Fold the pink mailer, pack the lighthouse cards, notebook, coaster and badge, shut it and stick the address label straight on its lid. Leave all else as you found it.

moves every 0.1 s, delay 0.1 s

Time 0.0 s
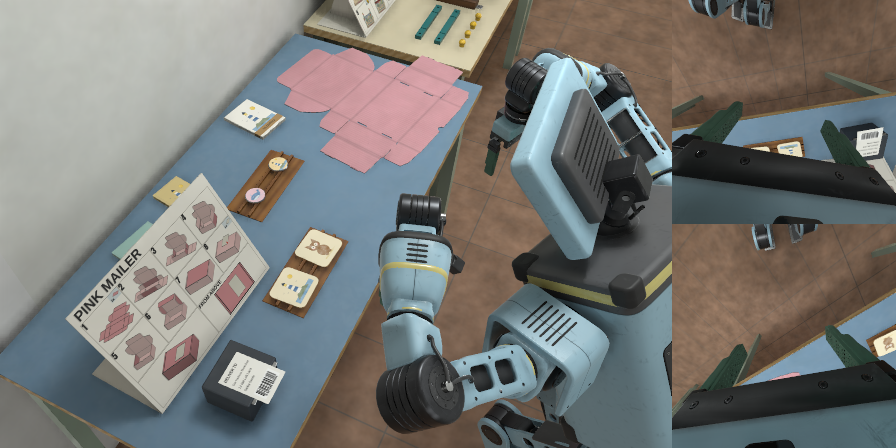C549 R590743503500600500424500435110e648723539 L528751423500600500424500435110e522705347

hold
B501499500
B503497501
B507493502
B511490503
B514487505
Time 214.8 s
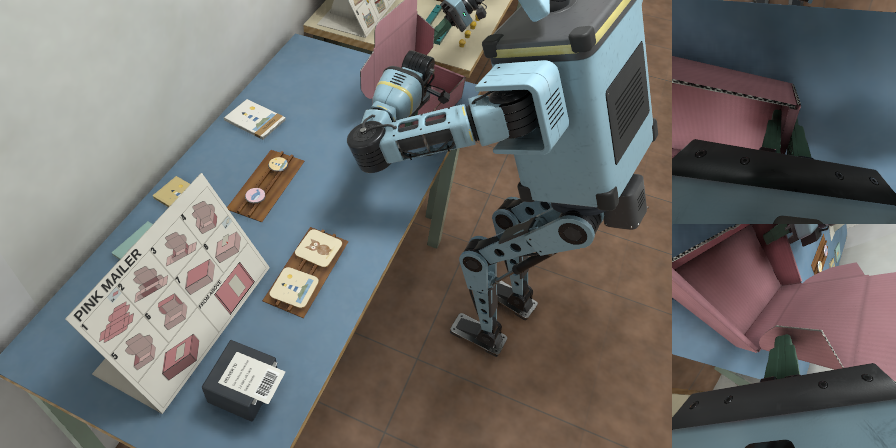C549 R565766655429558460450419470000e677724704 L548800595499600500440500420009e515753526

R484501490499505500500
R483501492500506500500
R483501494500506500500
R489501497500504500500
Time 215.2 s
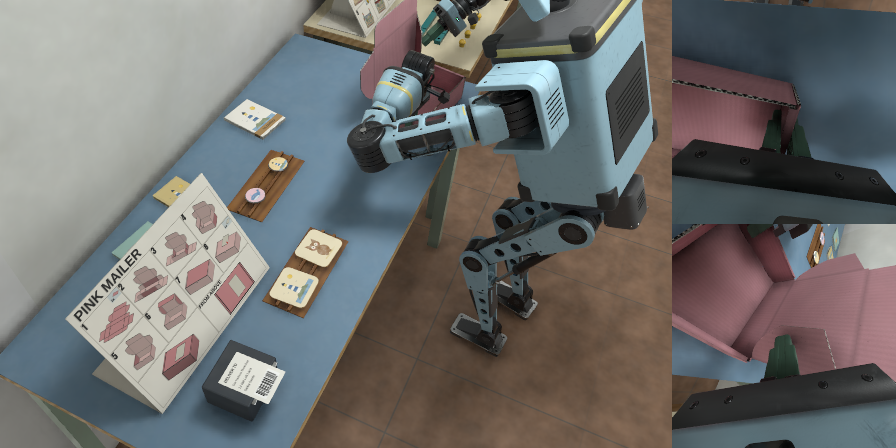C549 R559766651426558466448419474000e669725705 L548800595499600500440499420009e515753526

R495501500
hold
hold
R498501499
R496502498499502500500e495499500
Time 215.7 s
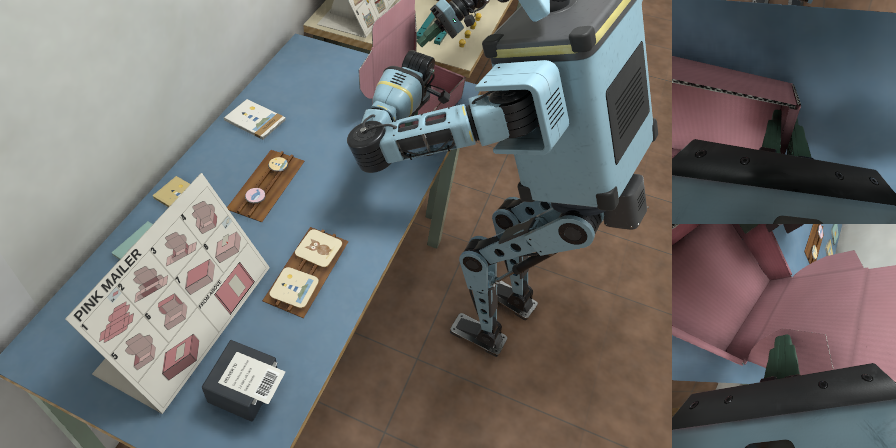C549 R557766650425558468447419476000e666726705 L548800595499600500440499420009e515753526

R494503498
R494503498500502500500
R494502499500503500500
R494502499500503500500
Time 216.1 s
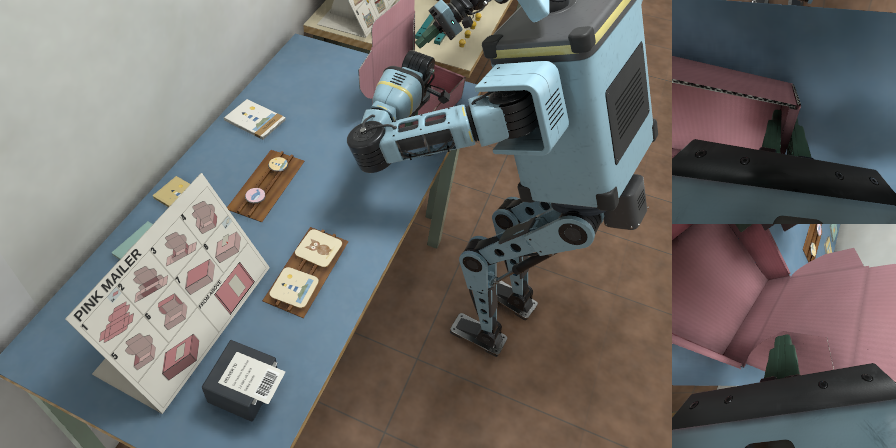C549 R556767650424558469447418478000e663726705 L548800595499600500440499420009e515753526

R493502500500502500500
R493502500500502500500
R493501501500502500500
R494501501500502500500
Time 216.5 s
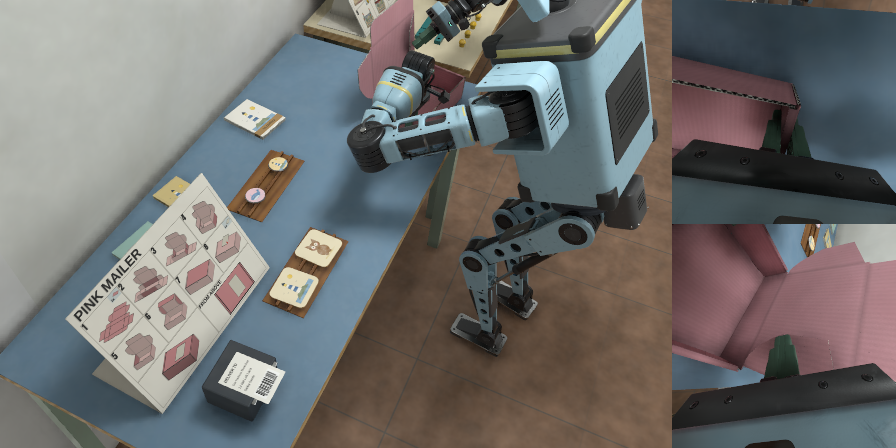C549 R553767649423558472446418480000e661727704 L548800595499600500440499420009e515753526

R495501501
R496501501
hold
hold
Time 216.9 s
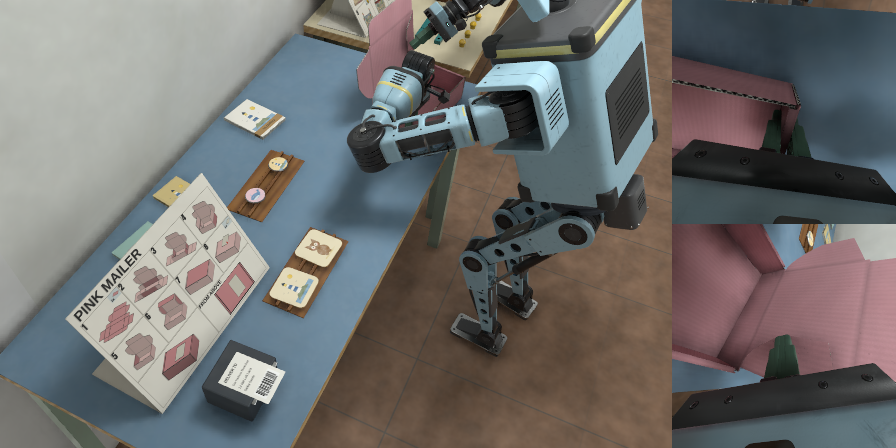C549 R551768650423558474445418481000e659728704 L548800595499600500440499420009e515753526

R509499500500497500500
R520499499500493500500
R524500503500490499500
R523500509500489499500
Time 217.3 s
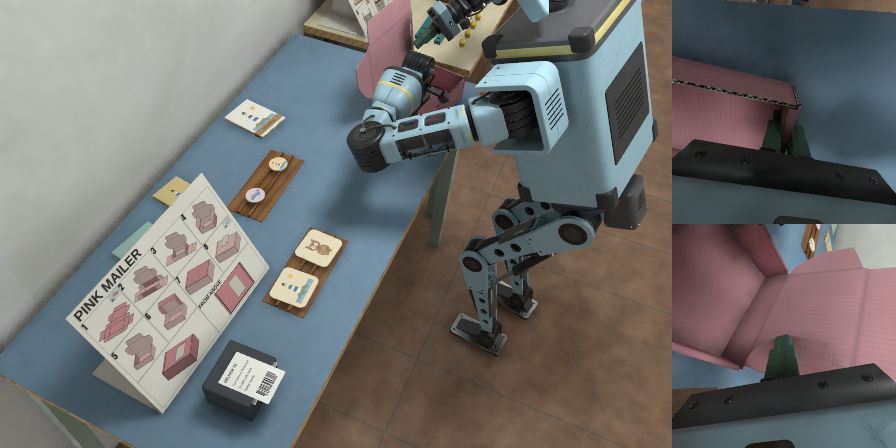C549 R556767649424558470447418478000e663727704 L548800595499600500441499420009e515753526

R521500514500491500500
R518500517500492500500
R514500520501492499500
R511501522501492498514
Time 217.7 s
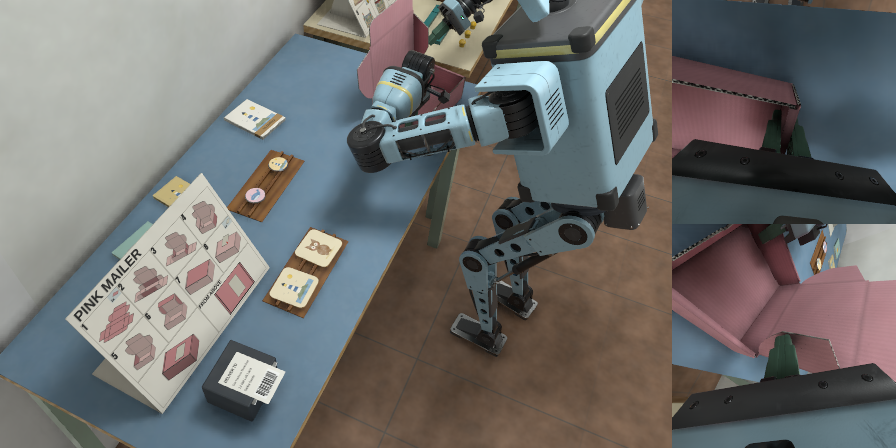C549 R565767654429558460450419471000e675723704 L548800595499600500441499420009e515753526

R510502518503492496507e508497499
R511503512505492493507
R513502503507492491500
R517504496508492490512
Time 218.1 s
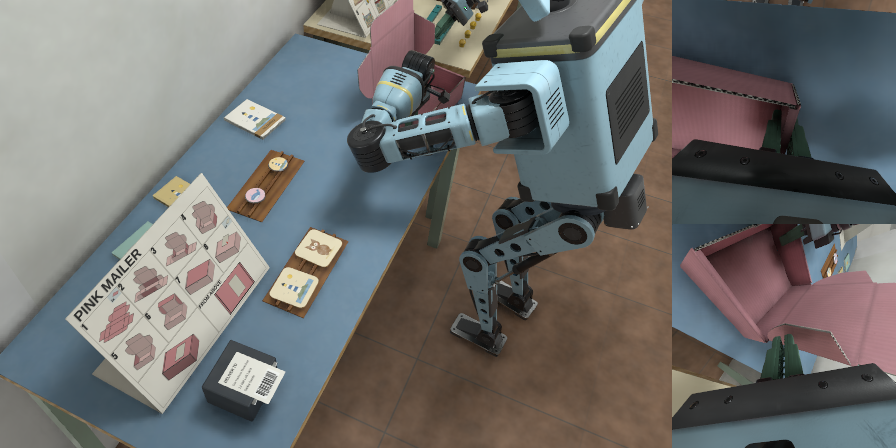C549 R570767661438564455449423461004e679722704 L548800595499600500441499420009e515753526

R520505491509492490500
R520506488509493490506
R517506488509493489500
R514506490510494489504
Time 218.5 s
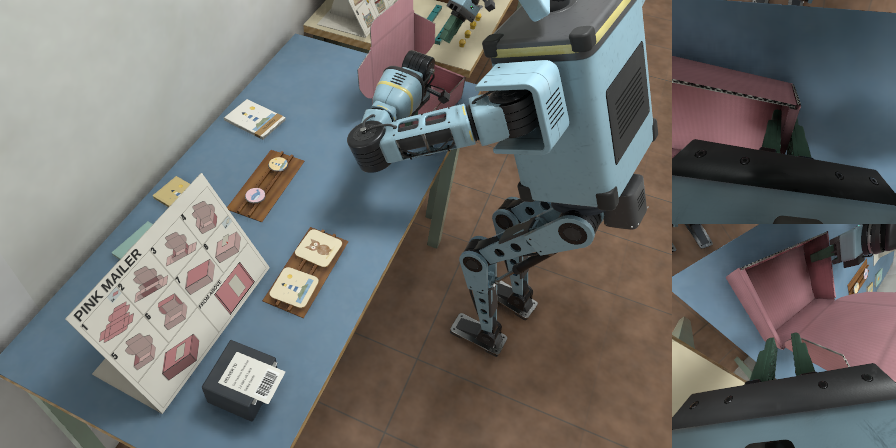C549 R578769658453577457444437446022e677719704 L548800595499600500441499420009e515753526

R510507489511495490500e480487501
R507509487511495490505
R505510485511496490500
R503509484512496490504
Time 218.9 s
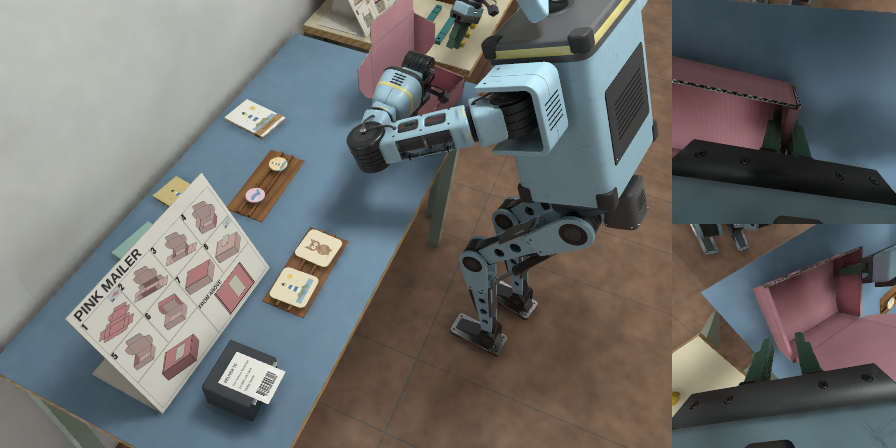C549 R583772653470589467440455433031e669714704 L548800595499600500441499420009e515754526

R502512485512496490500
R501513487511496491505
R500514490511496491500
R500515493512496490500
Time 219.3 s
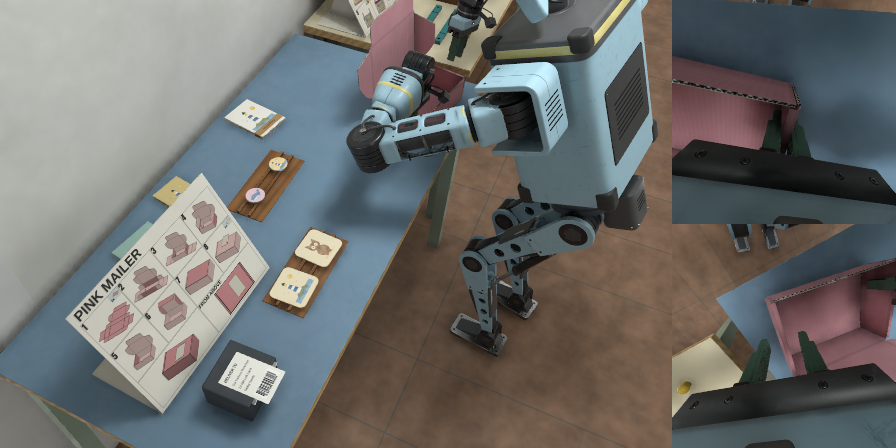C549 R584777646485597482440476424040e653710703 L548800595499600500441499420009e515754526

R500517496512497490500
R500518499511499492500
R500512501507500495500
hold
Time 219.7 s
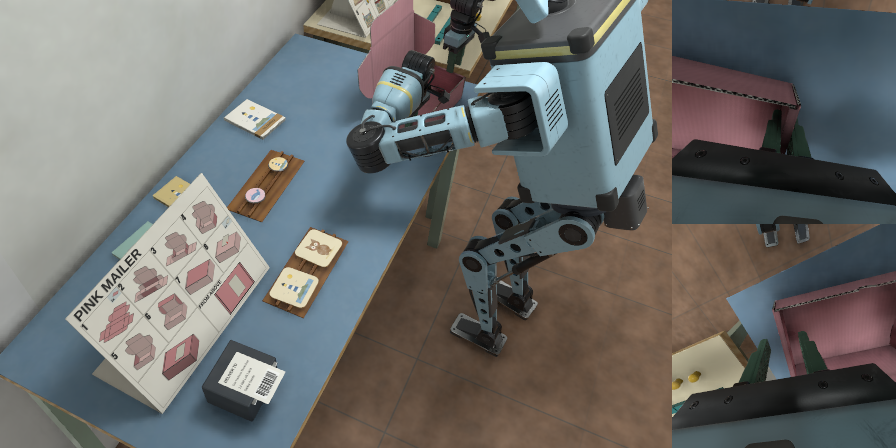C549 R585784644499600499441498419040e637709698 L548800595499600500441499420009e515754526

R500501501
hold
R499502500500500500497
R500510501e498502499
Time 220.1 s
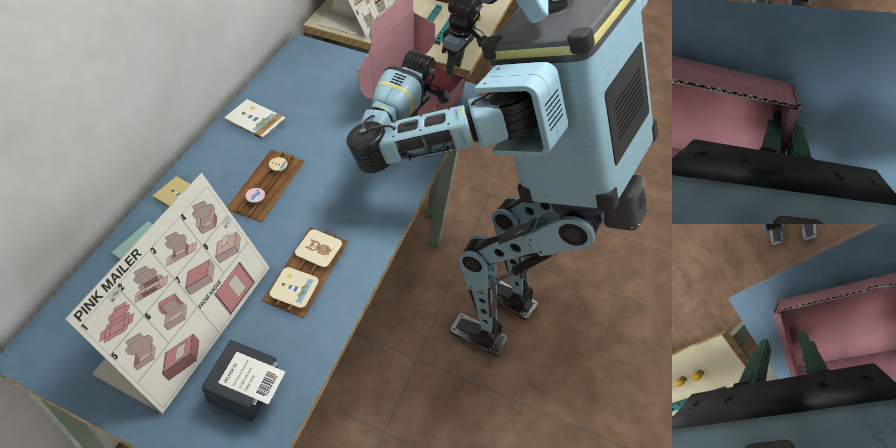C549 R585785644500600501441501419040e636709697 L548800595499600500441499420009e515754526

R500519501500500500494
R500523501
R500524501500500499494
R499523501500500500500
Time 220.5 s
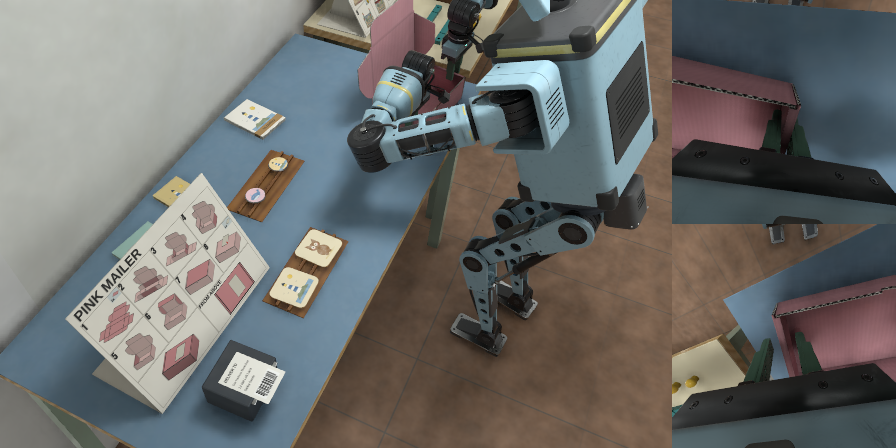C549 R585792644501600501441501419032e634712697 L548800595499600500441499420009e515753526

R499522500
R499514500
hold
hold
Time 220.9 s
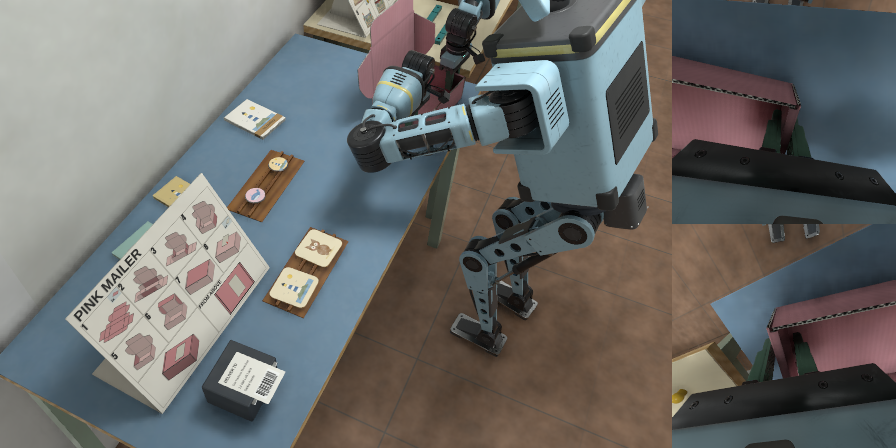C549 R585800644501600501441501419026e633717697 L548800595499600500441499420009e515753526

R500500501500500500474
hold
hold
hold
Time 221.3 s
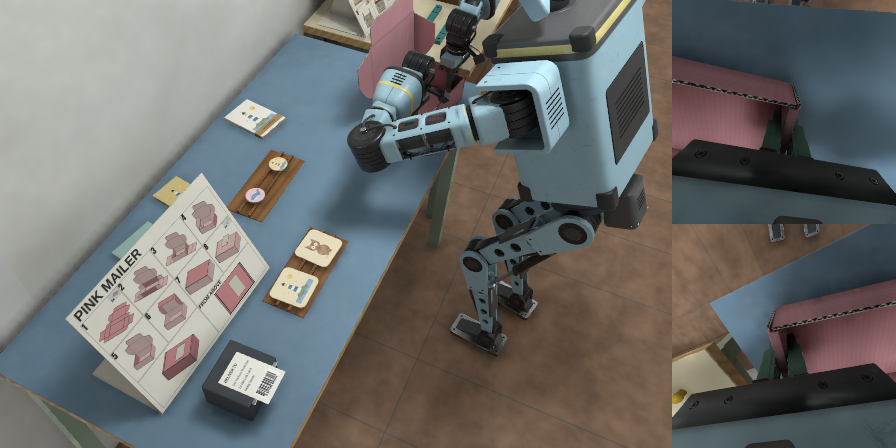C549 R585800644500600501441501419010e633717697 L548800595499600500441499420009e515753526

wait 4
R500502501
R500504501
R500507501
R500508501
hold
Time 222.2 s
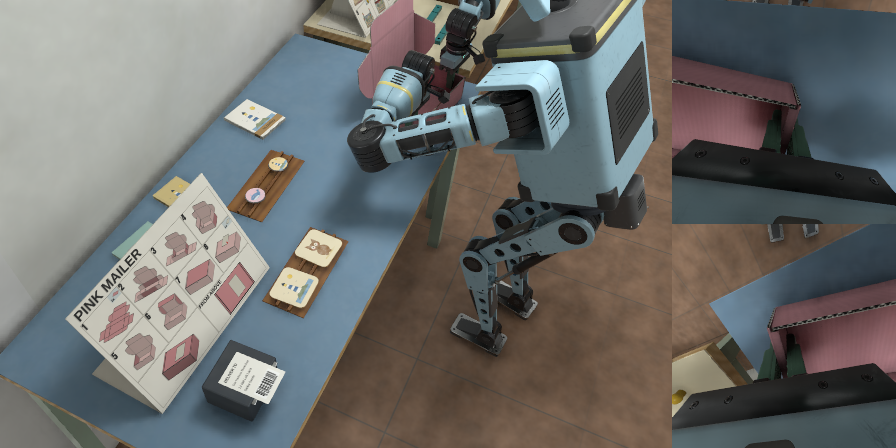C549 R585800644500600501441501419009e633717697 L548800595499600500441499420009e515753526

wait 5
L501504500500500499514
L500499499500500499523
L500499499
R500507501
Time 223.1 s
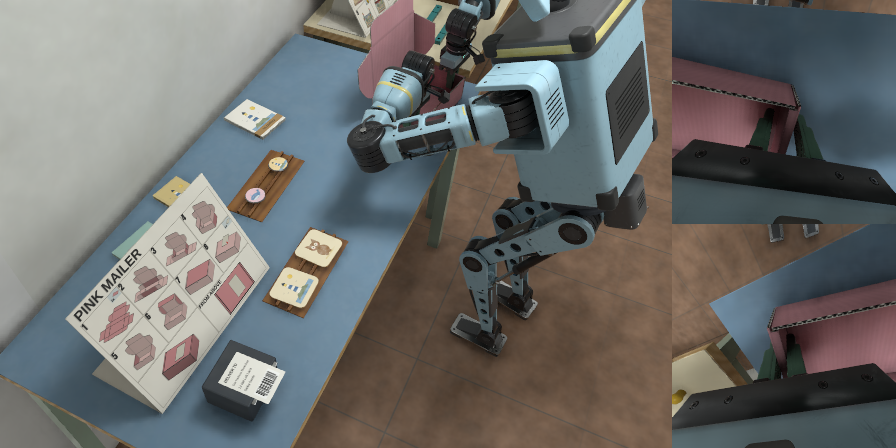C549 R585800644500600501441501419009e633717697 L549800594499600500441500420032e515753526

hold
L499498501
L499485501
R500508501 L499472500500500499500
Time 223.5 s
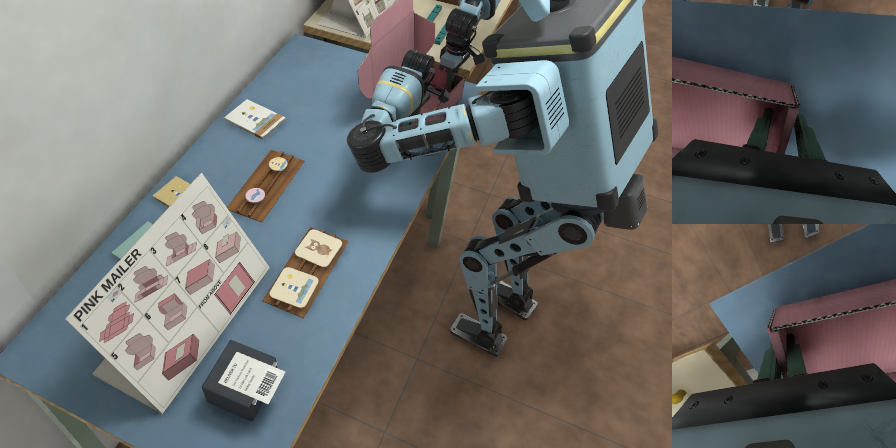C549 R585800644500600501441501419009e633717697 L549799594500600500441500420032e515753526

L498467500501500498503
L497469499503499496494
L495471498508499494500
L493474496511500492486
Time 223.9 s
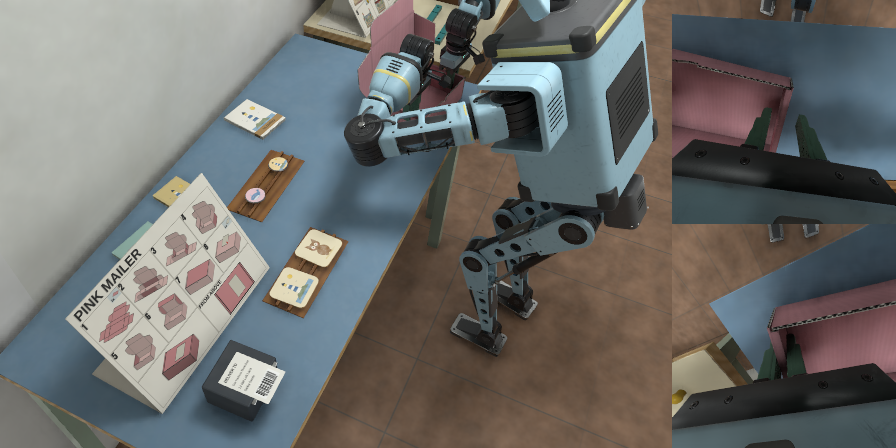C549 R585800644500600501441501419009e633717697 L548785594504600504441505419028e513747525

L491480494513500490500
L488487493513500490494
L484492491513500490500
L480493491513500490494
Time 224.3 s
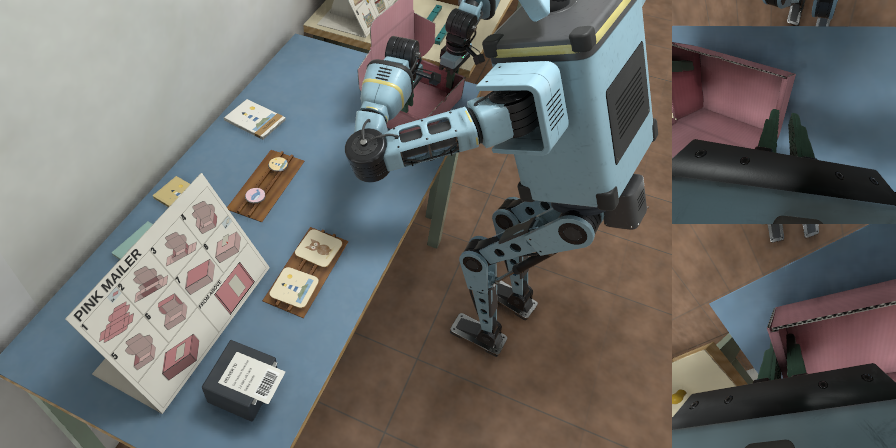C549 R585800644500600501441501419009e633717697 L544777591517596522443528423015e513745510

L476494491514500491500
L473495492514500491500
L471496494513499490500
L471497496512500490492
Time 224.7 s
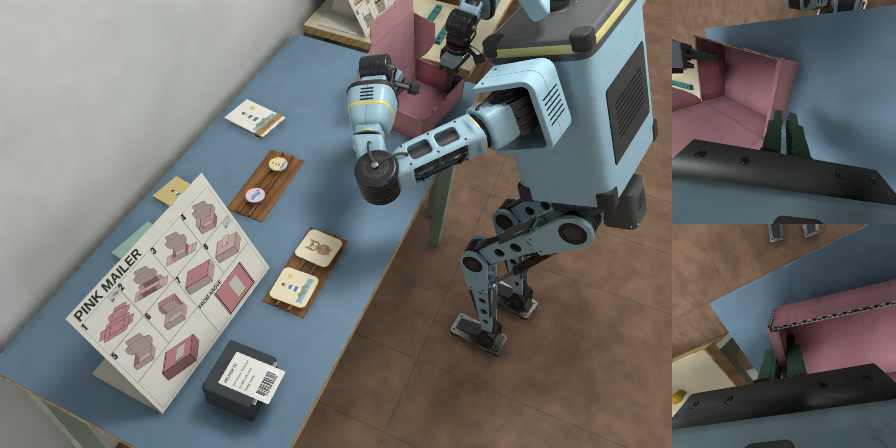C549 R585800644500600501441501419009e633717697 L533774587531586541449551431008e517744491

L473498498512500491500
L474498501512500492500
L471498506511499493500
L468498510510499493500
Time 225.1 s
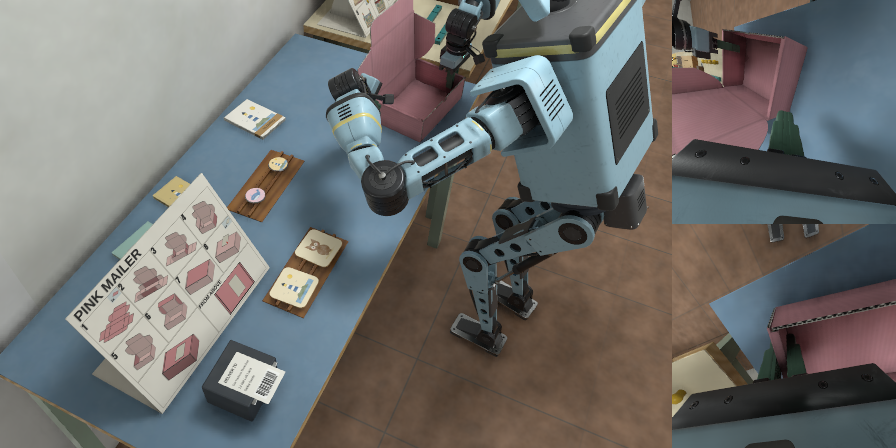C549 R585800644500600501441501419009e633717697 L522773587541572555457569441000e521744484

L468499516509500494500
L470499520508500495500
L473499524506500496500
L476499527504500497500
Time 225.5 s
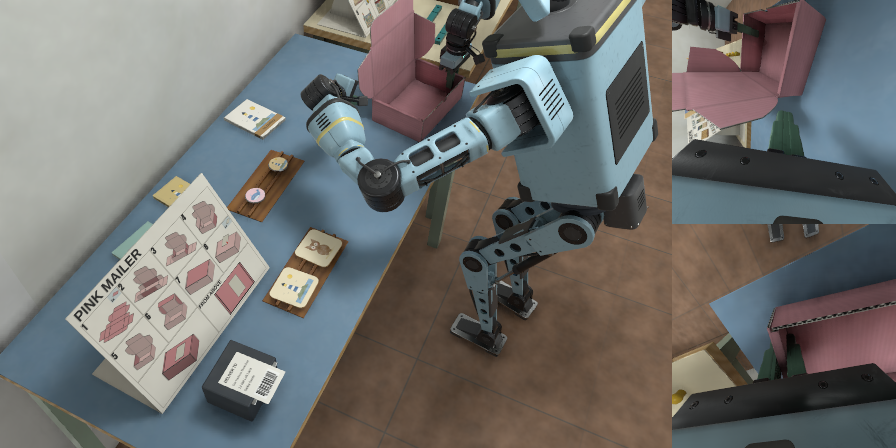C549 R585800644500600501441501419009e633717697 L509772594547561564464579451000e519749490

L487501528502500498500
L500503528
L513506526
L518506522500499500500e499504509
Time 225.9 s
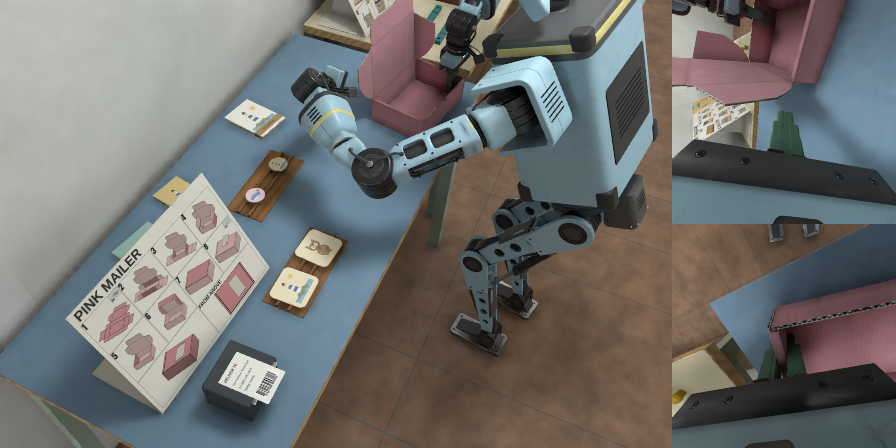C549 R585800644500600501441501419009e633717697 L505773606549558565466582453000e517752503

L513504513
R500507501 L504501505
hold
hold
hold
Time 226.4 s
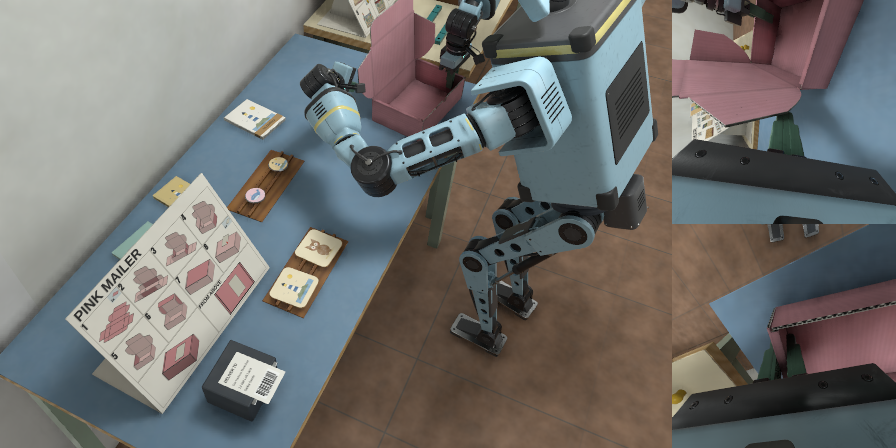C549 R585800644500600501441501419009e633717697 L510774610549558566467582453000e517754505

R500508501
L499502501
hold
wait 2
L505501495501499500500
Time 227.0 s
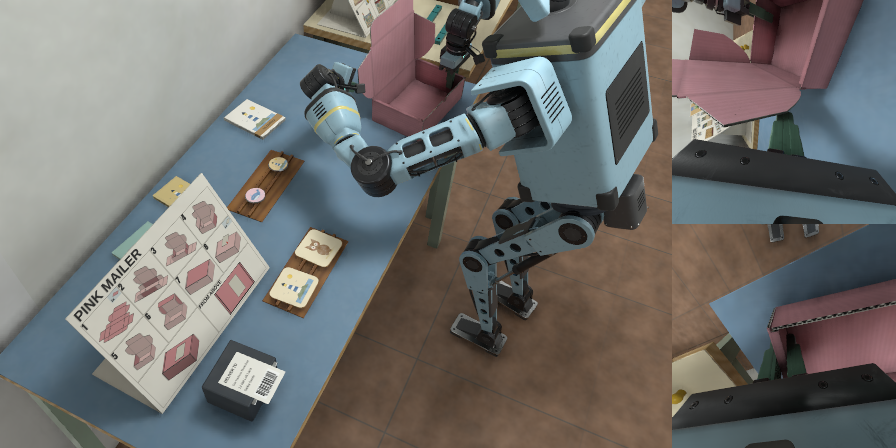C549 R585800644500600501441501419009e633717697 L510774610549558566467582453000e517754506

L510500491501498501500
L512497489500496501500
L511495490500493500500
L511495491500491499500
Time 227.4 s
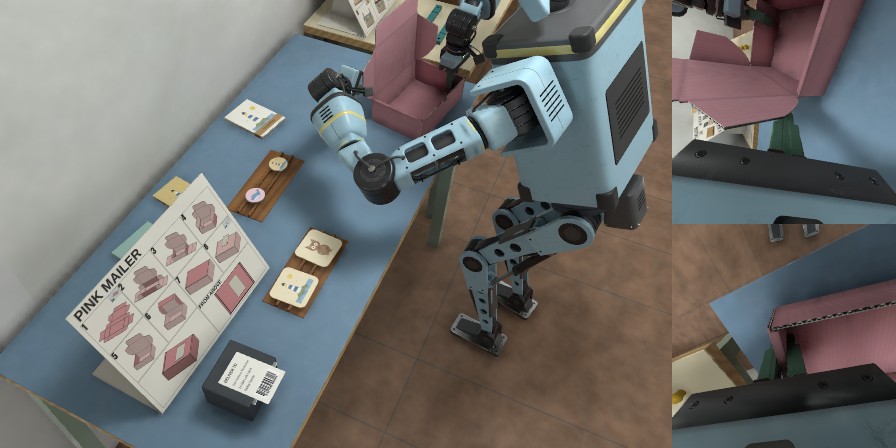C549 R585800644500600501441501419009e633717697 L514773606545558568468582452000e518753500

L513495493500490500500
L514494495500490500500
L514494496500491499500
L514494499500491499500
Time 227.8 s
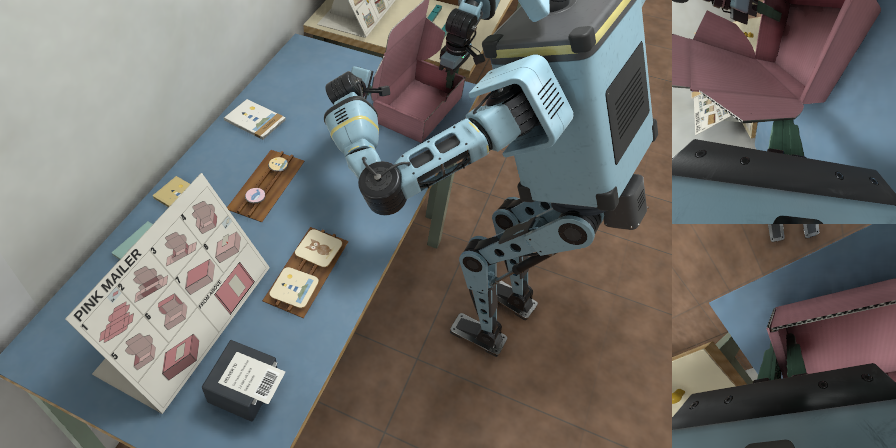C549 R585800644500600501442501419009e633717697 L519771603534557574476582448000e520751490

L515493501500492500500
L516494504500493500500
L515495507500494499500
L516496510500495499500
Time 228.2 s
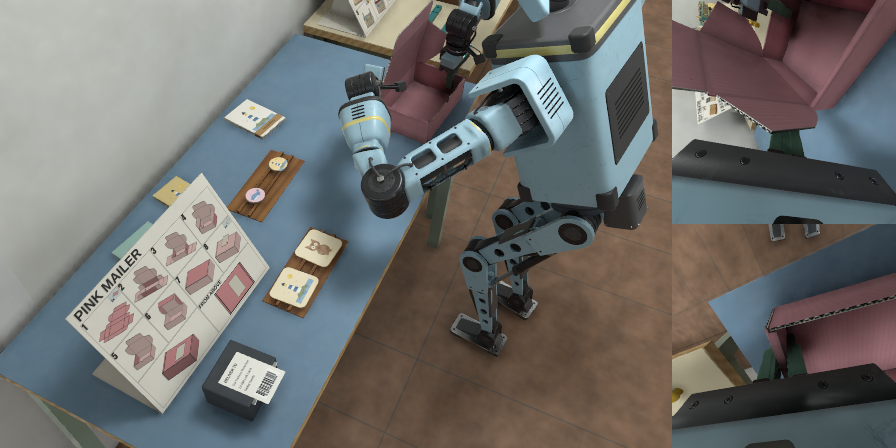C549 R584800644500600501443501418010e633717697 L525768604524557578482582446000e521748485

L517496511500496499500
L513498509500498499500
R500507501 L508501506
hold
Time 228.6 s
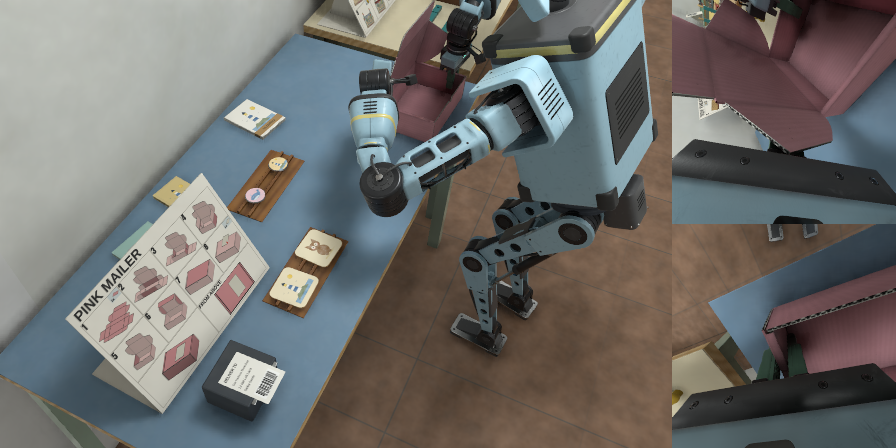C549 R585800644499600500443500418011e634718698 L529766606519557580486582445000e521748487

hold
L501501498
L500501492
L498501489e503491487
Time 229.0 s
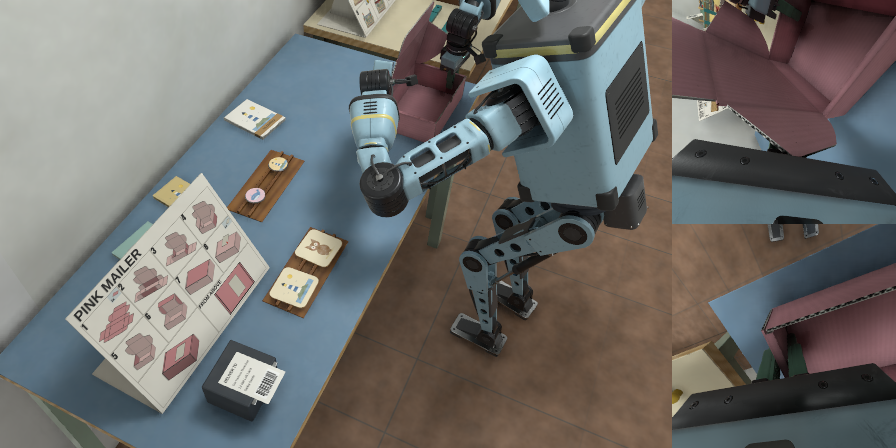C549 R585800644499600500443500418011e633718697 L530766606520557580486582445000e521749487

L497500488
L496500489
L496501489
R500508502 L496500489
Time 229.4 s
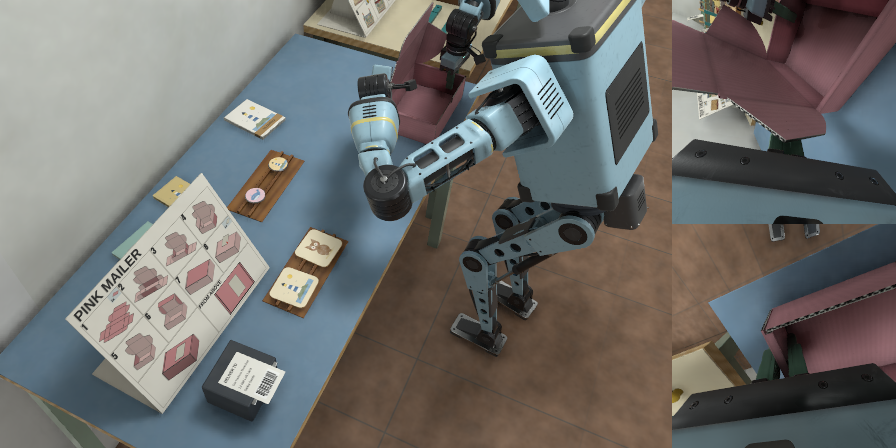C549 R585800644500600501443501418012e633718697 L529766601521557580486582445000e522745481

L497500488
L497500488
L497500489
L498500494
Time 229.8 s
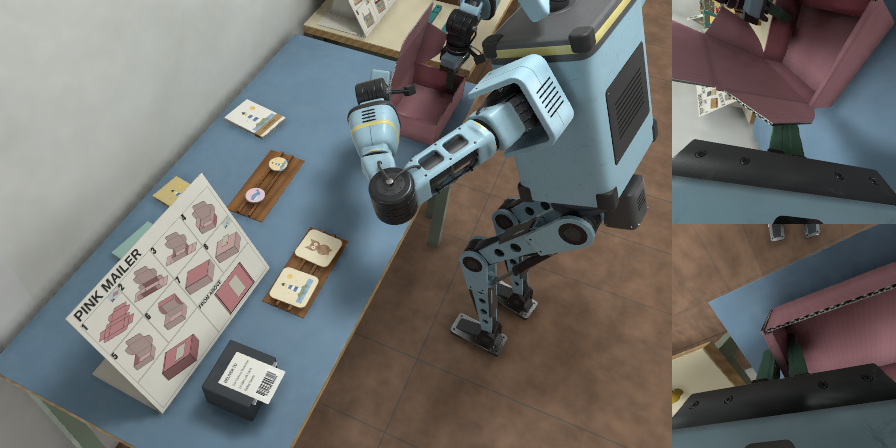C549 R585800644500600501443501418012e633718697 L528766595521557580486582445000e524742476

hold
hold
L496501499500501500500
L494502497500503500500
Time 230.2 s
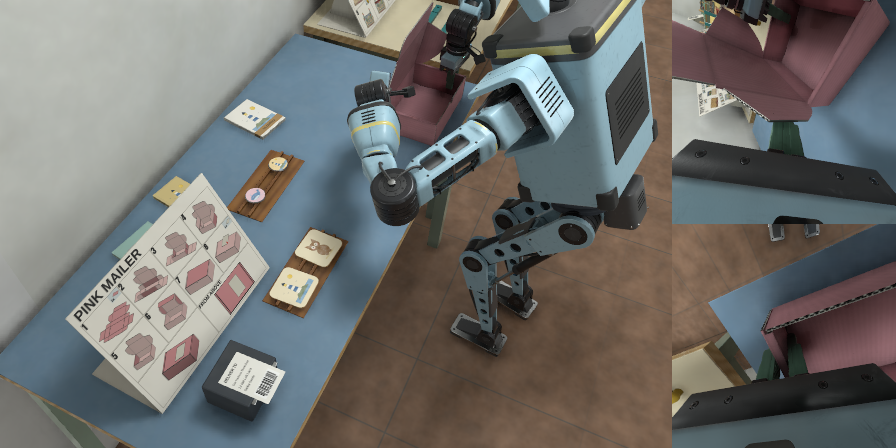C549 R585800644500600501443501418012e633718697 L527766594521557580486582445000e525741474

L493502495499504500500
L494502494499504500500
L496501493500505500500
L498501493500505500500
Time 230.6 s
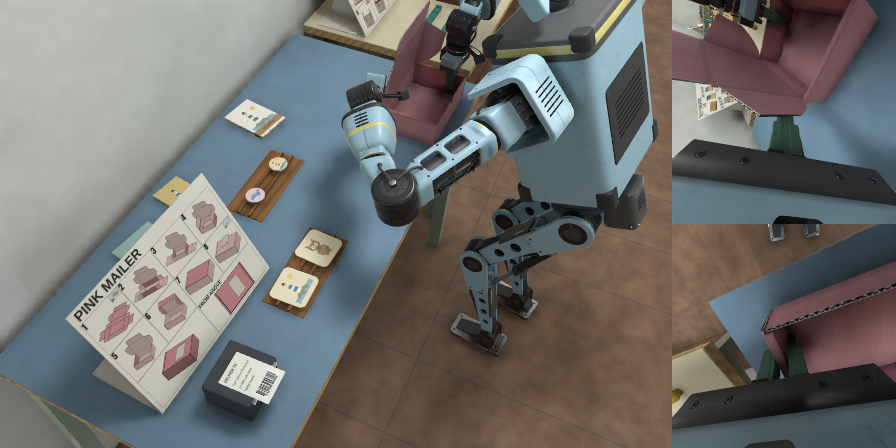C549 R585800644500600501443501418012e633718697 L525767592525557578482582445000e525741474

L502501495500505500500
L506501497500504500500
L508501498
L509501498500502500500
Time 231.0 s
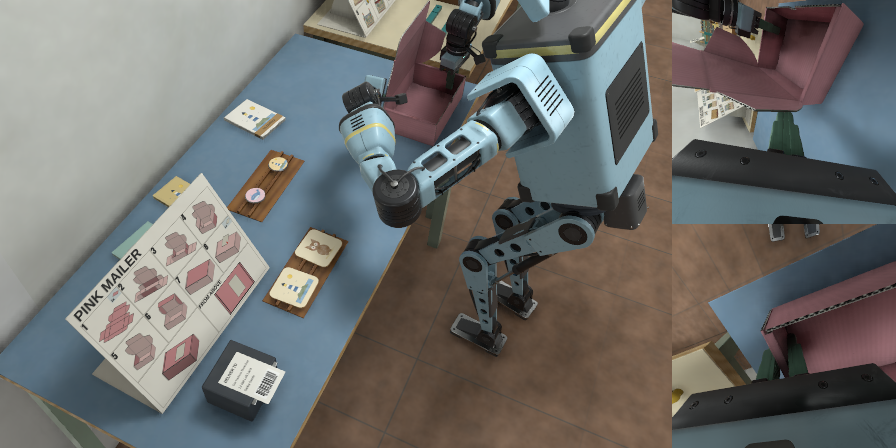C549 R585800644500600501443501418012e633718697 L526767589530557577479582447000e526741473

L510501499500503500500
L509501500499503500500
L509501500499503499500
L509501501
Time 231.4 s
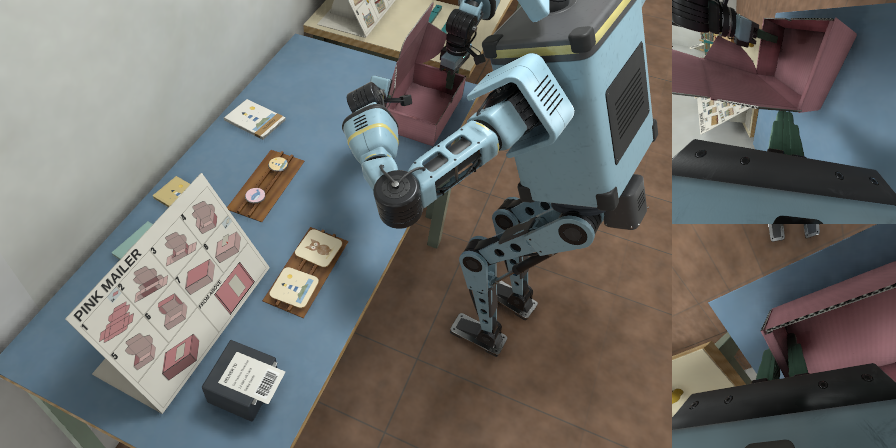C549 R585800644500600501443501418012e633718697 L530767589532557575477582447000e527740472

L508501503500502500500
L508500505
L507500506
R500508502500502499500 L506500507
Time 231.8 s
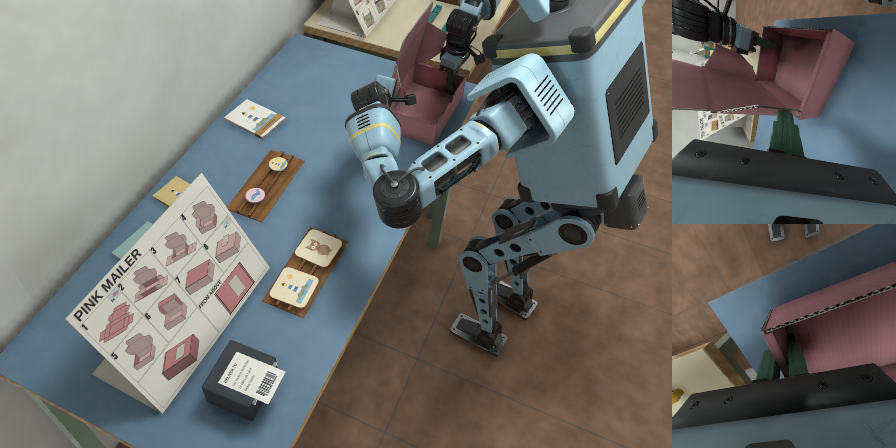C549 R585800644500600501443501418012e633718697 L534767589534558574476582448000e526741472

L503500505
hold
L500500501
hold
L501500502
L504501505500499500500
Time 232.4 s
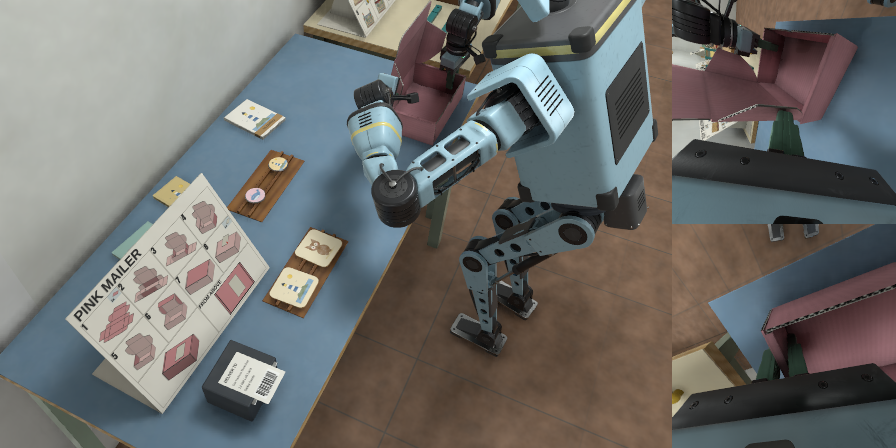C549 R585800644500600501442500418012e633718697 L535767591534557574476582448000e526742474

L507501508500498500500
L508501511500497500500
L508501512
L507501512500498499500
